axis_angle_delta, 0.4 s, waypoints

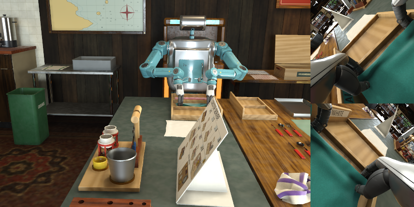R 554 -91 32, -8 -1 -100, 100 5 -8, 8, tips 15 36 123, 21 58 125, 4 60 124. L 553 102 32, -8 1 -100, -100 5 9, 9, tips 16 -36 123, 21 -59 125, 4 -60 125. Base. Camera 2457 -152 601, -96 -6 -28, -6 100 1

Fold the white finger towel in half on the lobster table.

right position: 0.0 0.0 0.3; gripper: 2.5; thumb: 0.0 -0.9 0.2; index: 0.0 0.9 0.1; middle: 0.0 0.8 0.1
left position: -0.1 0.0 0.3; rotation: -0.38 -0.92 0.12 0.4; gripper: 2.5; thumb: -0.1 0.9 0.1; index: 0.0 -0.8 0.1; middle: 0.0 -0.7 0.0
base: 0.0 -0.1 0.0
